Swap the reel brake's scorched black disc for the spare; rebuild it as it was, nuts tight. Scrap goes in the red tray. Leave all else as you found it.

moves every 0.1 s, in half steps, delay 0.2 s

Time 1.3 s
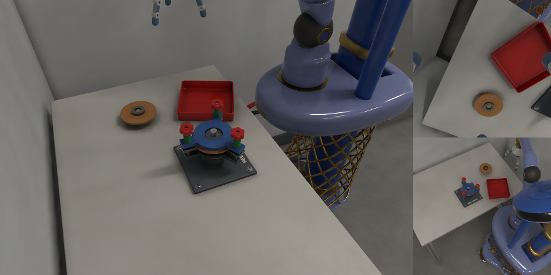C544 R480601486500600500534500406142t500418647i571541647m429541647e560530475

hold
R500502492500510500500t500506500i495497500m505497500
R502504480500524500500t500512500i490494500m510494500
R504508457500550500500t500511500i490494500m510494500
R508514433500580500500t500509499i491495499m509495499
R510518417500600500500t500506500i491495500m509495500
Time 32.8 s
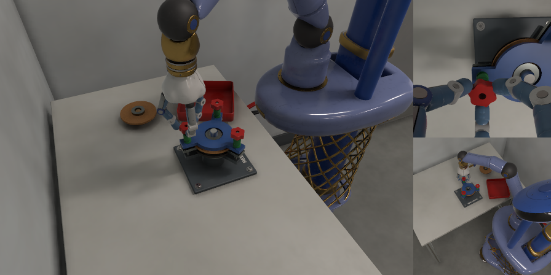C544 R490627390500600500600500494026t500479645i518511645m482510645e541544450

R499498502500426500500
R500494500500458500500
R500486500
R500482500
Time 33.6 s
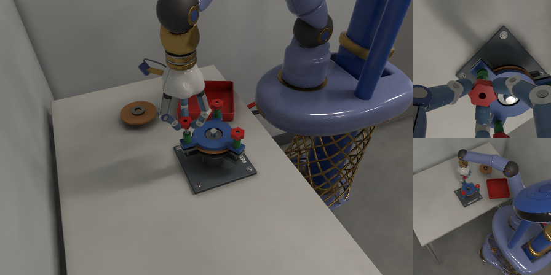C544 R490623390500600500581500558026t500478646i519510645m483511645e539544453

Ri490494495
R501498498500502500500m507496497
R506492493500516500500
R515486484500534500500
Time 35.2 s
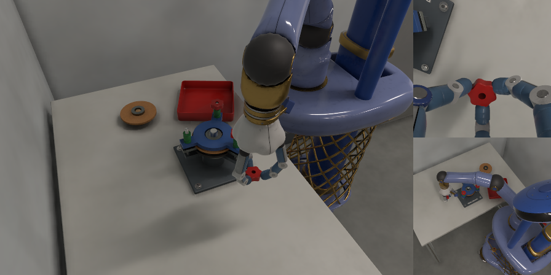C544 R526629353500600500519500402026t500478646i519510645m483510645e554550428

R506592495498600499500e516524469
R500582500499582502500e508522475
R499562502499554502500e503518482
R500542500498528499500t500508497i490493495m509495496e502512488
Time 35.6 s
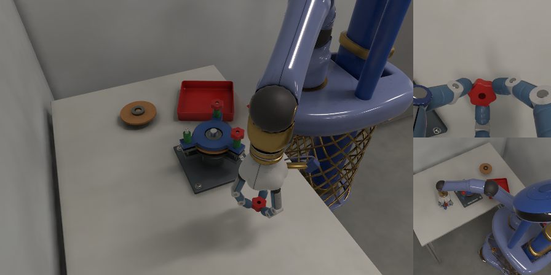C544 R529649350500600500444500417026t500478646i519510645m483510645e559556420

R498532501498512499500t500503499i496498499m503498499
R499526502t500499500i501500500m499500500
R500514500t500499500i501501500m499501500
R500504500t500498500i501501500m499501500
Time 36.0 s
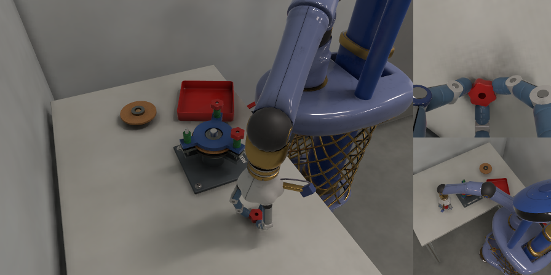C544 R528658350500600500428500430028t500478646i519511646m482510646e559559416

Rt500498500i502501500m498501500
Rt500494500i505503500m494504500
Rm493504500
Ri504502501m494503501
R500498500t500498501i502502501
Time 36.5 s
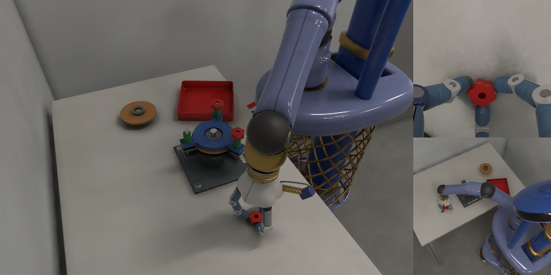C544 R528660350500600500429500430035t500474646i522513646m480512646e559560416

R500486500i502501501
R499470502500504500500t500501500i499500500m501499500
R499446502500522500500t500504499i495497499m505497499
R500424500500544500500t500501500i499499500m501500500
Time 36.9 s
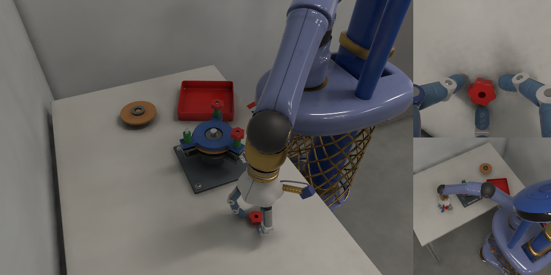C544 R528658350500600500429500430045t500469647i526515647m474515647e559560416

R499406504502572501500
R497396510502594501500
R493400523500608500500m499500500
R488414540500614500500
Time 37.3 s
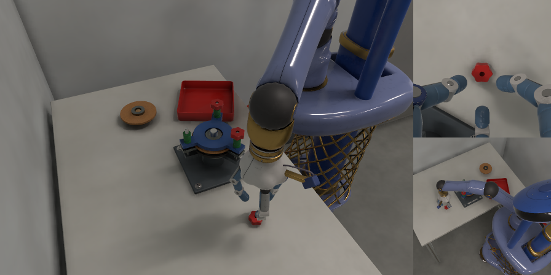C544 R528643350500600500410500457041t500471647i524514646m476514646e563554420

R481434563501616498500
R477454583501614498500
R471474596502608501500
R469490603502602501500
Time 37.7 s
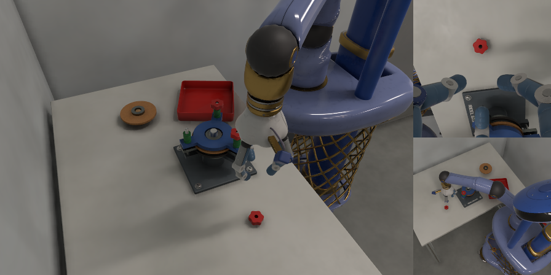C544 R525624359500600499408500539042t500471647i525514647m475514646e568546428

R466500607502600499500
R465500609502598499500
R465500609502598501500
R468498607502596501500e511480545
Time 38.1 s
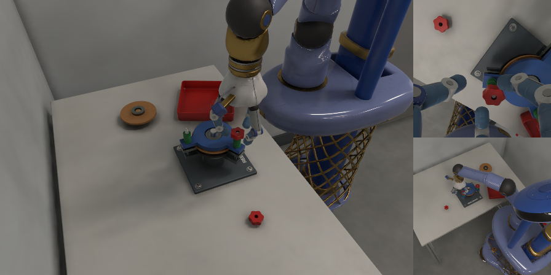C544 R519621381500600499464501593042t500471647i525514647m475514646e571537440

R470498600502590501500
R472502586504578499500
R480506559504554499500
R488510532502530501500
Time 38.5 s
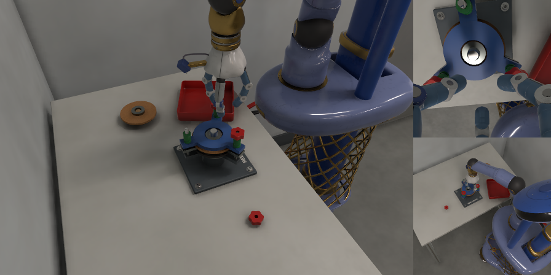C544 R511620404500600499535501594042t500471647i525514647m475514646e573532452

R495508515502512501500
hold
hold
hold
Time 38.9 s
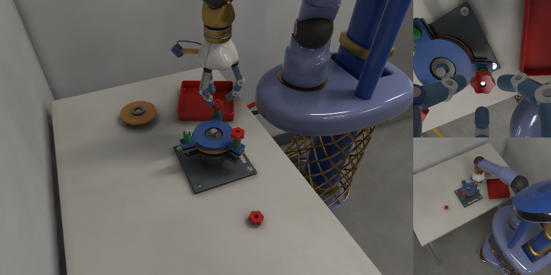C544 R508622413500600500559500581042t500471647i525514647m475514646e573532454

R500512500
R500522500t500503500i497499500m502499500
R500526500t500509500i493496500m507496500
R500524500t500512500i489494500m510494500
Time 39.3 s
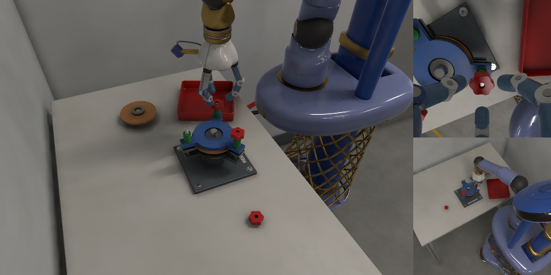C544 R508623413500600500559500581042t500471647i525514647m475514646e572532454

R500516500t500513500i489494500m510494500
Rt500502498i497498498m503499498
Rt500507495i489494493m510494494
R502504501500498500500t500514492i482490488m518490489
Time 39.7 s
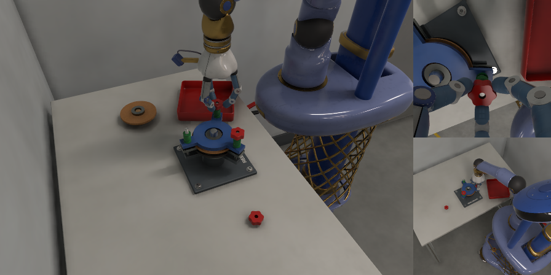C544 R508628413500600500559500581027t500479648i519511648m481511648e572533451

R500502500500482500500t500516492i480490488m519490489
R500500500500460500500
R500500500500428500500i482490490
R502500501500402500500i483488490m521493489
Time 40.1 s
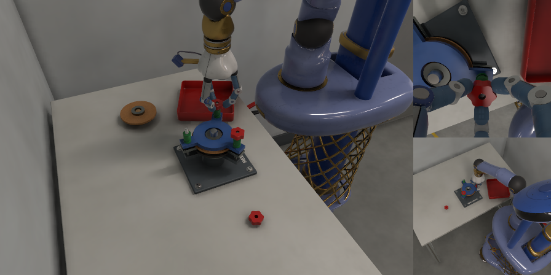C544 R508628413500600500554500584026t500480646i518510646m481509646e572533452

R502498501500390500500i486485491m523497490
R502498501500386500500i489481491m524501490
R500498500498386499500i490477490m523503491
R498498501500386500500i493473490m522506492
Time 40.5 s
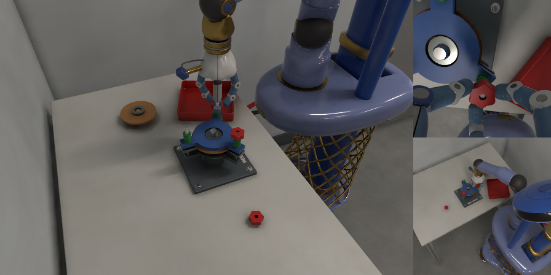C544 R508628413500600501492499600025t500480646i513517645m479503644e570532454

R498498499500388500500
R497498497498388499500
R497498495498386499500i487477489m517499493
R497500495500386500500
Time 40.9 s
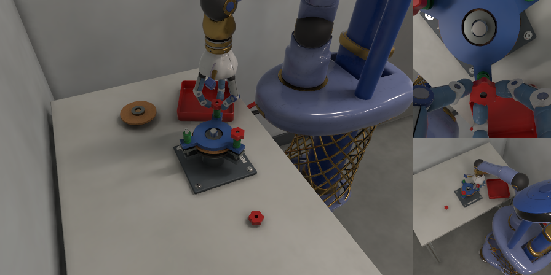C544 R509628413500600501420499560025t500480646i517514646m484509644e568532456

R498500493500388500500m514497493
R500498494500388500500
R502500494500388500500
R504500495500388500500i485477488m513496494e501500498
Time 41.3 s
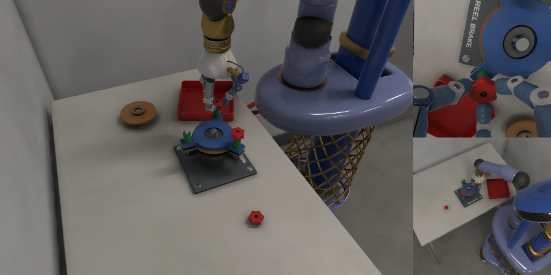C544 R508628413500600500402500479025t500479646i519513646m486510644e567531458

R506500495501388498500
R506500495501386498500
R507500498500388500500
R507498498500388500500m512497495
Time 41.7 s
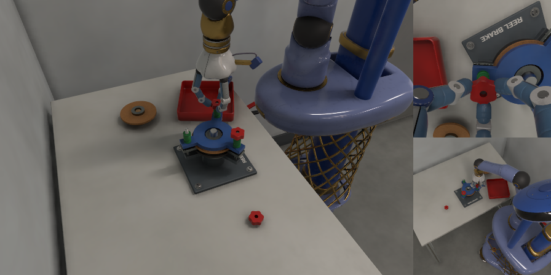C544 R508628413500600500451500413025t500479646i519513646m486510644e566531458

R506498500501388498500
R506500502501388498500
R507500504500388500500
R505500504500388500500
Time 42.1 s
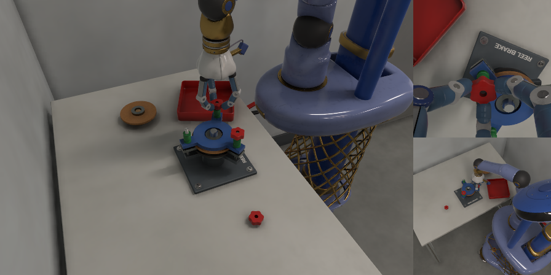C544 R508628412500600500533499406025t500479646i519512646m486510645e565531459

R505500506502388501500m511496495
R503500505502388501500
R502500507500388500500
R500500506500392500500
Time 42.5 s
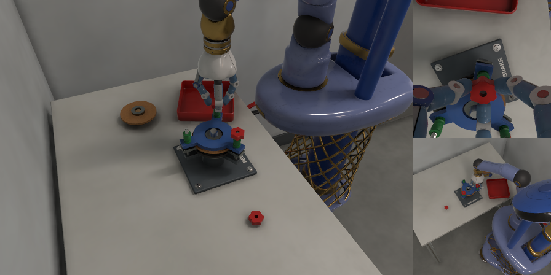C544 R509628412500600500593500463025t500479646i520512646m486510645e564531460

R498500506500406500500m510497496
R496500505500428500500
R496500505500460500500
hold
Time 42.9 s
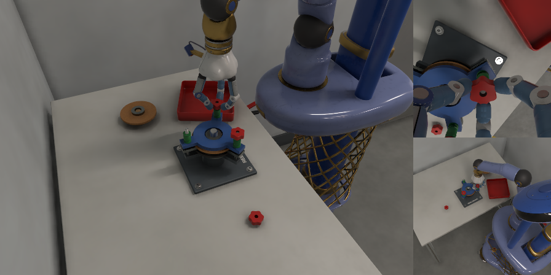C544 R509628412500600500592500540025t500479646i520512646m486510645e564531462

R494500505i484479488m509496496
hold
Rt501512495i485487492m507497497
Rt500504498i496494498m502499499
Rt500499500i501500500m500501500
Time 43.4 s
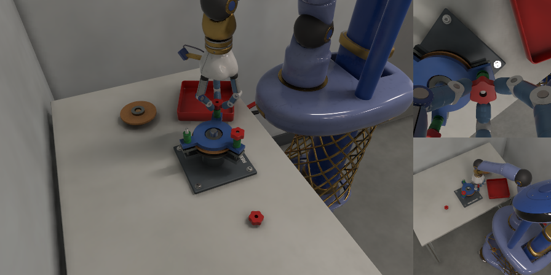C544 R509628412501600500583499556025t500479646i519512646m486510645e563531462

Rt500499500i502499500m500501500
R496500505500506500500t500498500i503500500m499501500
R497500503500530500500t500498500i503500500
R498500501500560500500t500495500i504502500m496503500
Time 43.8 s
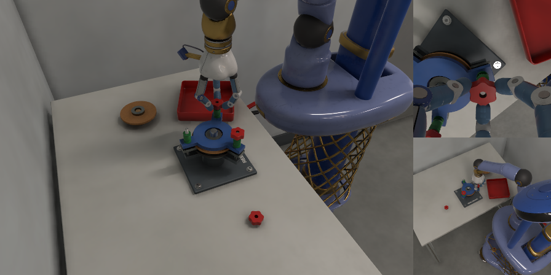C544 R509628412501600500583500555029t500477646i520513646m483511646e563531462

R500500500500588500500t500495500i503501500m493503500
R500500500502608501500m492502500
R500500500502616501500m495501500e509500490
R500500500500618500500
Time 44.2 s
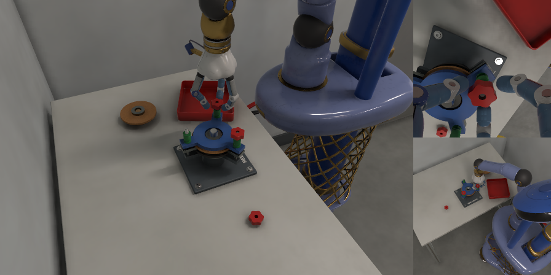C544 R509628413501600500599499517038t500473646i524514646m479514646e563531462

R500500500500618500500m500499500
R500498500500616500500
R500498500500616500500m500500501
R500500500500618500500
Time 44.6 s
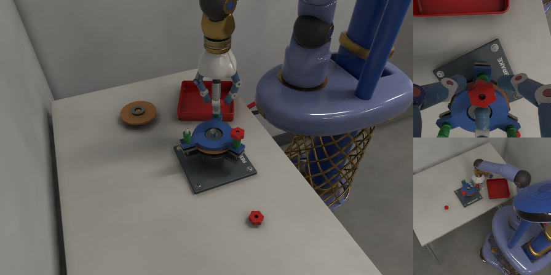C544 R509628413500600500575500434042t500471646i525514646m474515646e565531460

R500500500500618500500
R500500500500618500500
R500500500500616500500
R500500500500616500500
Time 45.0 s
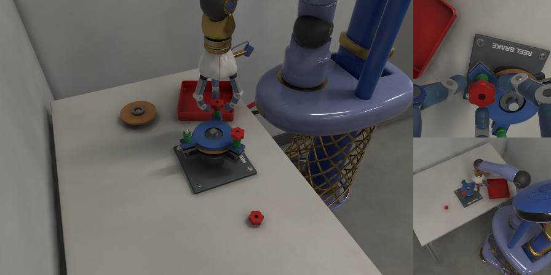C544 R509628412500600500496500400042t500471646i525514646m474515647e566531460

R501500498500618500500
R500498500500618500500e508502488
R500498500500616500500
R500500500500616500500
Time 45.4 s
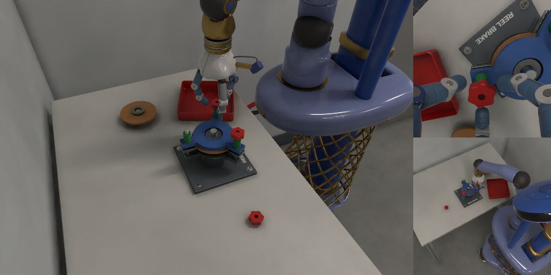C544 R509628412500600500420500440042t500471646i525514646m474515647e566531459

R499500502500618500500
R500500500500618500500
R500500500500618500500
R499500502499618502500
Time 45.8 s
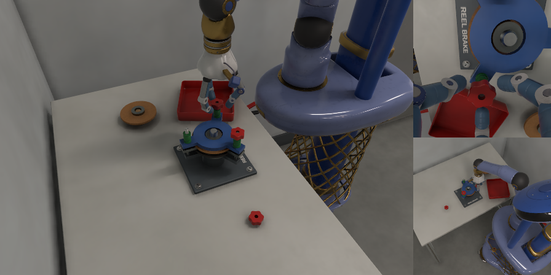C544 R508628412500600500403500525042t500471646i525514646m474515647e568532457

R501500502499616502500
R502500501500612500500t500502500i498499500m503498500
R500500500500598500500t500508500i493496500m508495500e510504486
R498498499500576500500t500504500i498499500m503498499
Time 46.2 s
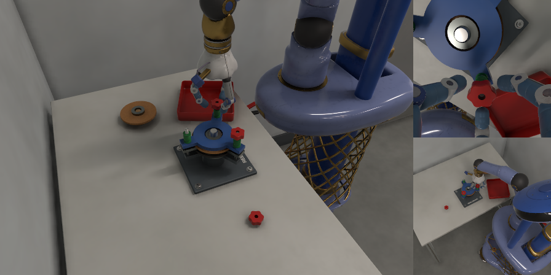C544 R508628413500600500459500591042t500471646i525514646m474515647e569532456

R500498500500542500500t500504499i494497498m506496498
R500500500t500501500i499499500m502499500
Rt500504501i497498501m503498501
R500500500500494500500i502501501m499501501
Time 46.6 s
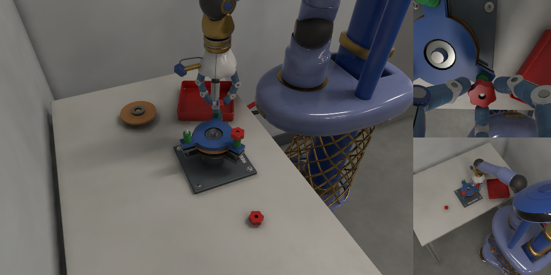C544 R508628413500600500514500599031t500477646i520512646m480512646e571532454

R500500500500470500500t500501500i498499499m503499499
R500502500500440500500t500505496i491495495m509495495
R499500502500412500500t500510495i485492493m516491492
R499498502500392500500t500512494i485491492m518491491
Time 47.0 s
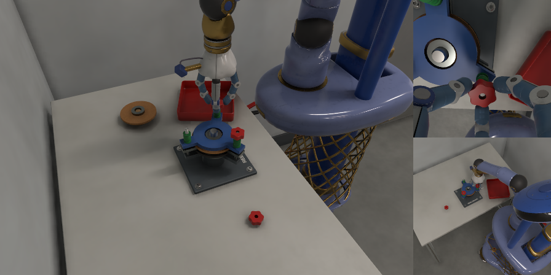C544 R508628413500600500505500600030t500478647i520512647m480511647e570532454

R500498500500384500500t500511495m517493492
R500498500500382500500i486492493
R498498499500382500500
R498498499500382500500
